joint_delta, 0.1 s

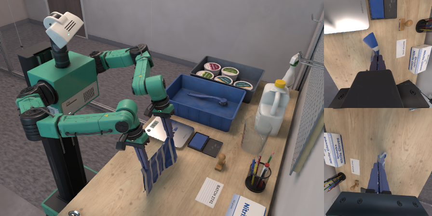R joints 109 37 -99 66 -85 82 118, 589 -163 1067, 30 1 -95, -95 0 -30, 2. L joints 110 15 -100 79 94 -81 152, 590 26 1067, 31 0 -95, 95 -2 31, 3. Torso joints 760. Camera 936 -700 1807, -38 71 -60, 87 49 3

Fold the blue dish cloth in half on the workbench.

R501496498496497501499498 L499501501500501499512497
